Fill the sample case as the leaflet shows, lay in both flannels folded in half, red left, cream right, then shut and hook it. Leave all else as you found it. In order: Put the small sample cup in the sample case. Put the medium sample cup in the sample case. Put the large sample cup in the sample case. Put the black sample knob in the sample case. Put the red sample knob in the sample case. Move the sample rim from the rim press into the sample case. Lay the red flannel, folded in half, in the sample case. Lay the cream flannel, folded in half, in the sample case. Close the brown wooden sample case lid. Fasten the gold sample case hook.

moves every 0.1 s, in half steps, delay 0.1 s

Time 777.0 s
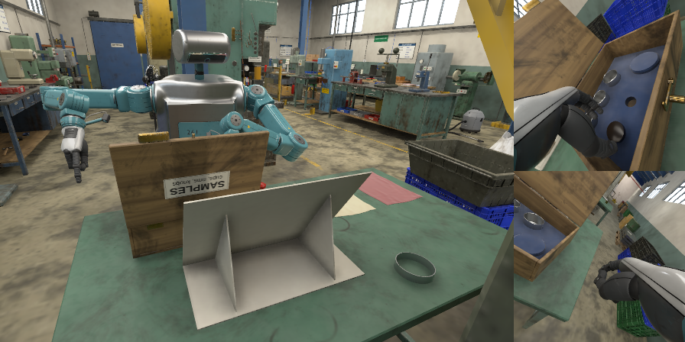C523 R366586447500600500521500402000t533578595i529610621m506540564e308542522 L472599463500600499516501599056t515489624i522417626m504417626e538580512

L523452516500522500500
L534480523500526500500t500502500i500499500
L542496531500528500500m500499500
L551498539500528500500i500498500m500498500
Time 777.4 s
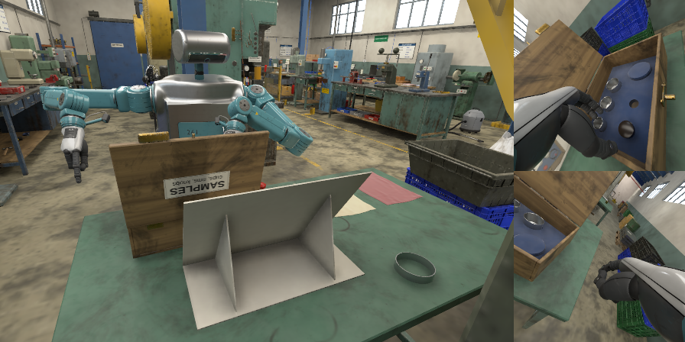C523 R366586447500600500521500402000t533578595i529610621m506540564e308542522 L477590466500600499529501596057t515490624i522417626m504417626e543577514

L559498545503530500500
L562498548503530500500t500502500i500498500
L562502551500530500500m500499500e565478586
L559510554500528500500i500498500m500498500
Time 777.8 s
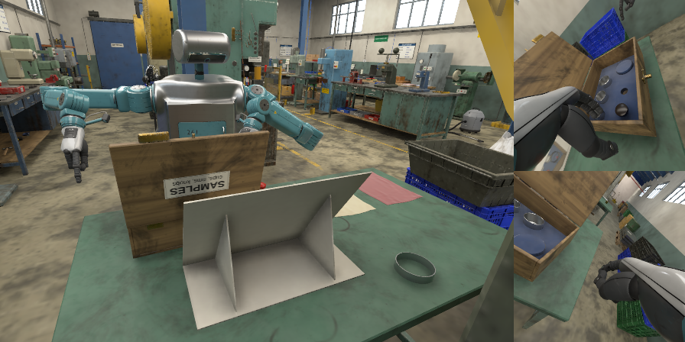C523 R366586447500600500521500402000t533578595i529610621m506540564e308542522 L491590477500600499552501586061t515491624i522415626m504415626e560574533

L555524555500526500500
L549536556500524500500t500502500
L542542549503518500500
L532540540503514500500i500499500
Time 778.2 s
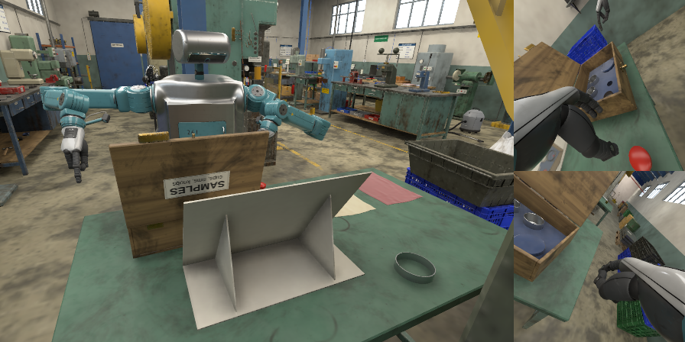C523 R366586447500600500521500402000t533578595i529610621m506540564e308542522 L501594487500600499566501575064t515492624i522414626m504413626e568570549

L524534530500512500500
L519526523500510500500
L512514514
hold
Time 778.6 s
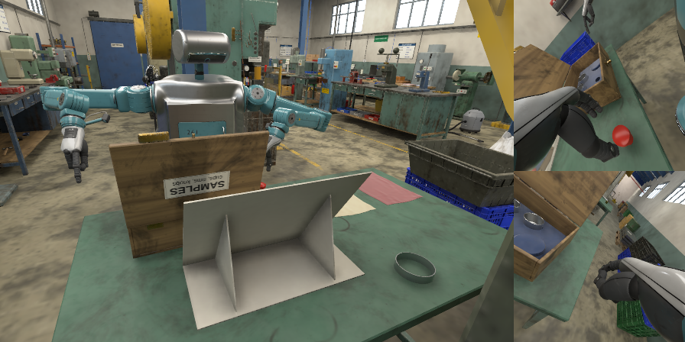C523 R366586447500600500521500402000t533578595i529610621m506540564e308542522 L507601494500600499572501569065t515494624i522413626m504413626e572564562

hold
L500500500
L500502500
L499514501
L497528503t501499500
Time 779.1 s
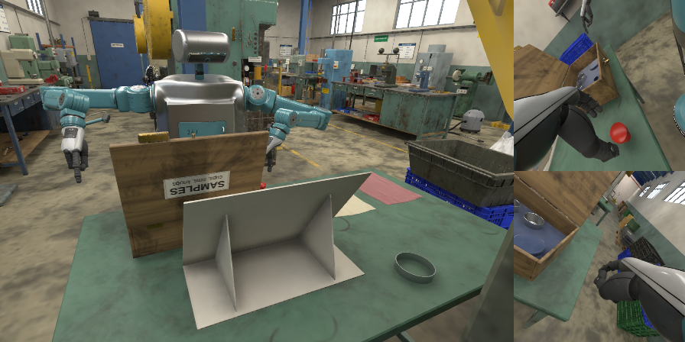C523 R366586447500600500521500402000t533578595i529610621m506540564e308542522 L507602494500600499573501569065t515494624i522413626m504413626e572564563

L497538503i499501500
L496542502
L499542501
L500536500501500499500
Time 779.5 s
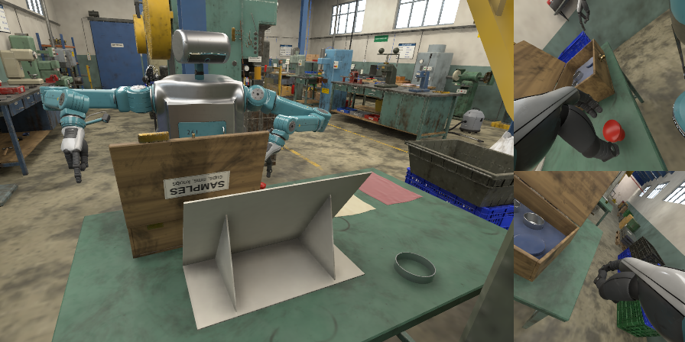C523 R366586447500600500521500402000t533578595i529610621m506540564e308542522 L507609495500600500573501569065t515493624i521414626m504413626e572566564

L500530500
L500524500
L500514500
hold
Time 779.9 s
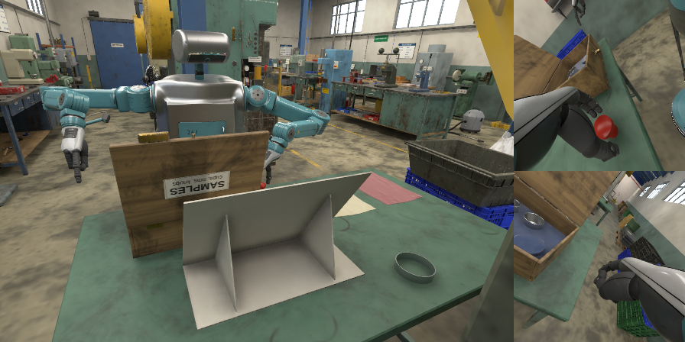C523 R366586447500600500521500402000t533578595i529610621m506540564e308542522 L507616495500600500573500569064t515493624i521414626m504413626e571569565

hold
hold
Lt500495500i500504500m500505500
hold
Lt500495500m500505500
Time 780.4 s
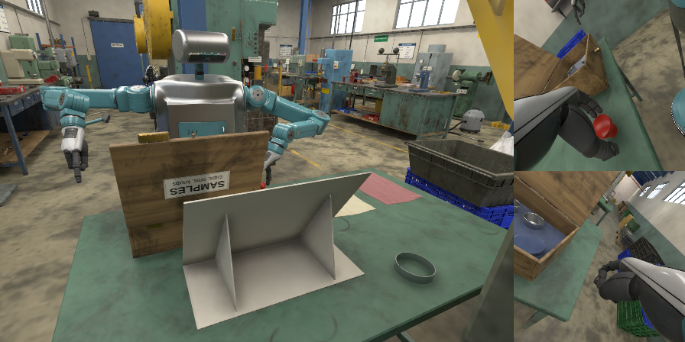C523 R366586447500600500521500402000t533578595i529610621m506540564e308542522 L507617495500600500573500569060t515491624i521416626m504415626e571569565

Lt500496500i500505500m500505500
Lt500496500m500505500
Lt500496500i500505500m500506500
Lt500496500i500505500m500506500
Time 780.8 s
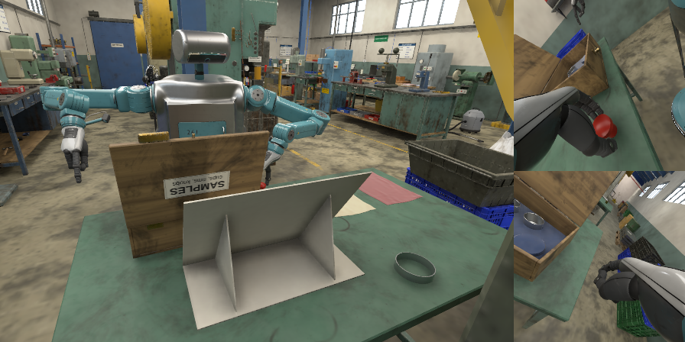C523 R366586447500600500521500402000t533578595i529610621m506540564e308542522 L507617495500600500573500569050t516486624i521421626m504422626e571569565

Lt500496500i500506500m500506500
Lt499496500i501506500m500506500
Lt499496500i501506500m500506500
Lt500496500i500506500m500506500
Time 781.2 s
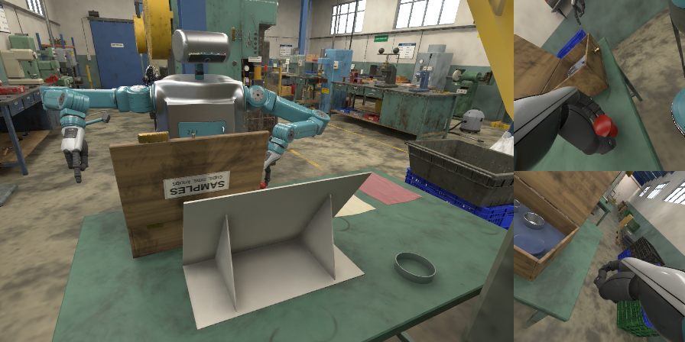C523 R366586447500600500521500402000t533578595i529610621m506540564e308542522 L507617495500600500573500569039t515482624i521427626m504429626e571569565

Lt500499500i500502500m500501500
Lt501492499i499505499m500502499
Lt501485497i500508498m500504498
Lt502480496i499511497m501506498
Lm501506498
Lt501480496i499513497m501508498
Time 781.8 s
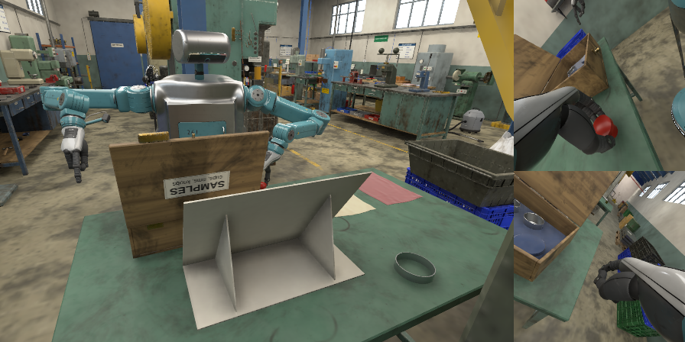C523 R366586447500600500521500402000t533578595i529610621m506540564e308542522 L507617495500600500573500569035t515480624i521430626m504431626e571569565

hold
hold
hold
L500474500
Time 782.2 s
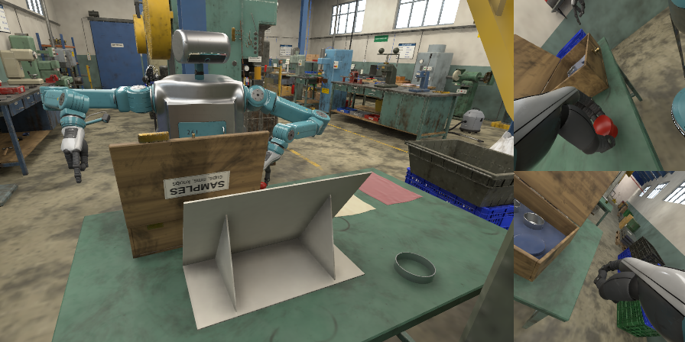C523 R366586447500600500521500402000t533578595i529610621m506540564e308542522 L507617495500600500573500569035t515480624i521430626m504431626e571569565

L500446500499500501500
L498424496499498501500
L497416492500496500500
L488416481501492501500
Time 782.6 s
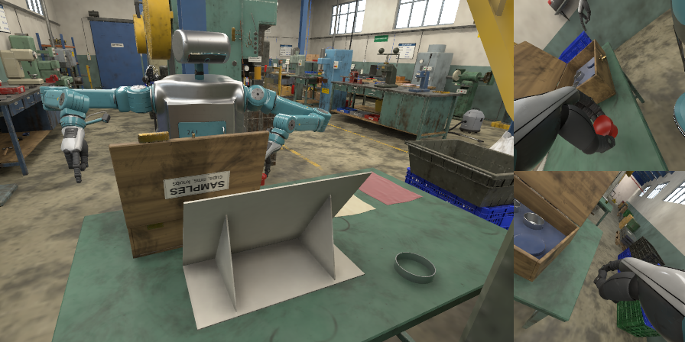C523 R366586447500600500521500402000t533578595i529610621m506540564e308542522 L507605495500600500572501569035t515480624i521430626m504431626e572566564

L479420470501488501500
L467432456500484500500
L456446447500482500500
L448468442500478500500
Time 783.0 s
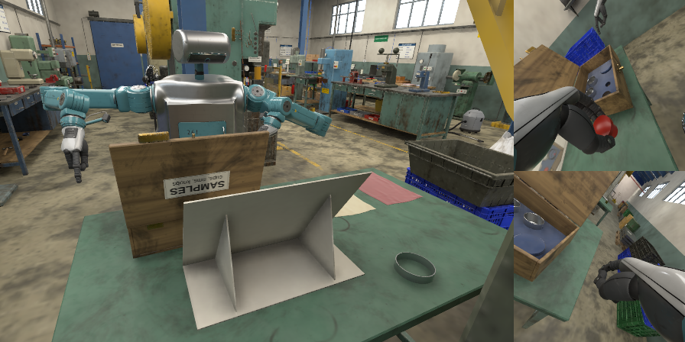C523 R366586447500600500521500402000t533578595i529610621m506540564e308542522 L501589487499600500565501576035t515480624i521430626m504431626e569568550

L439486442500474500500
L431496445500472500500
L427498447499472499500
L427496450499472499500
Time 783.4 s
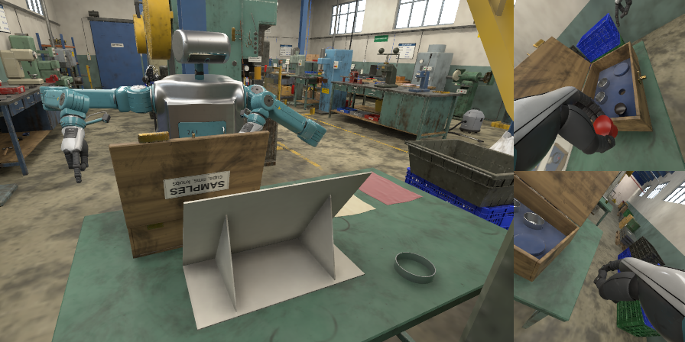C523 R366586447500600500521500402000t533578595i529610621m506540564e308542521 L487586475499600501549500587035t515480624i521430626m504431626e558572528

L427496450499474501500
L427498452499474501500
L427500455499472499500
L426504457499474499500
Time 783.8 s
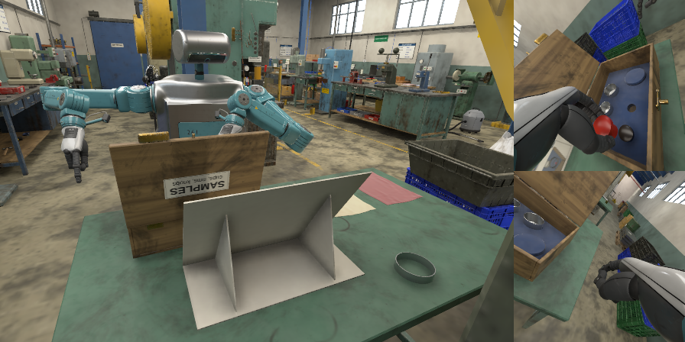C523 R366586447500600500521500402000t533578595i529610621m506540564e308542521 L470585464500600500528500596035t515480624i521430626m504431626e537572507

L427514458499476501500
L435536465499482501500e441504473
L446558473499486501500e465498485
L469566483499492499500e486508498
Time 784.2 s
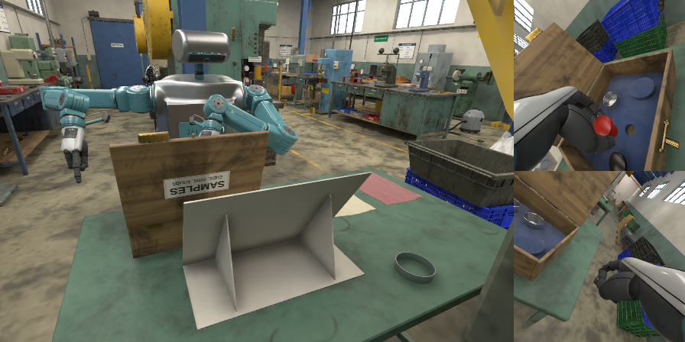C523 R366586447500600500521500402000t533578595i529610621m506540564e308542522 L455592456499600500514500599035t515480624i521430626m504431626e524572500

L488566492500496500500e498522509
L497558497499498501500
L500544500
L501524501
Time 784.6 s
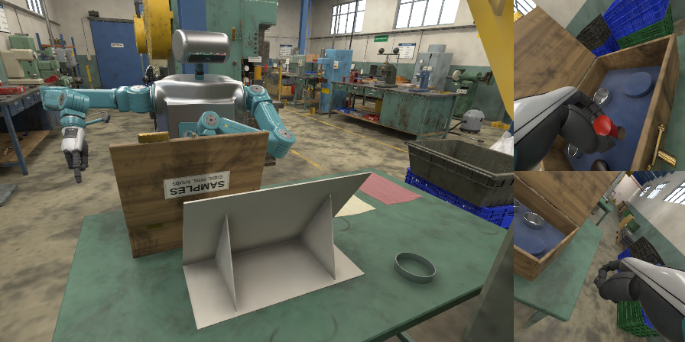C523 R366586447500600500521500402000t533578595i529610621m506540564e308542522 L454603455500600500512500599035t515480624i521430626m504431626e523575501

hold
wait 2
L499502501
L496506499
L494510497501500499500
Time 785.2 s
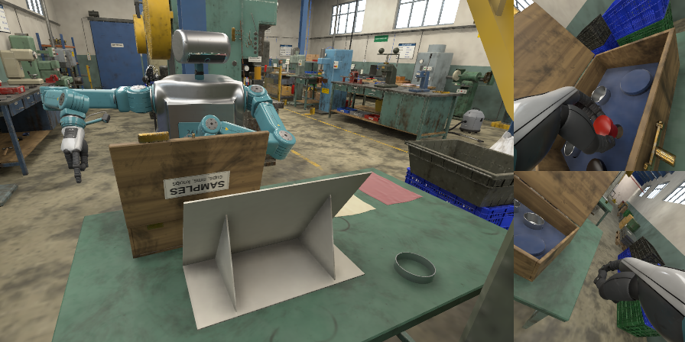C523 R366586447500600500521500402000t533578595i529610621m506540564e308542522 L454605455499600499512501599035t515480624i521430626m504431626e524577503

L497510497
L499510499
L500510500
L500510500
